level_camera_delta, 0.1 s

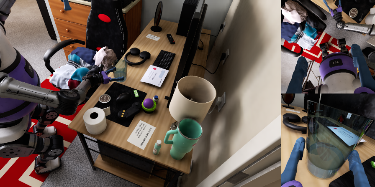R -107 753 876, 84 10 54, 54 0 -84, 100. L -341 310 859, 0 100 0, 42 0 -91, 100. Camera 803, 5 73 68, 100 -6 0

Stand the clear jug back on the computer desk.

R484498490 L500500500
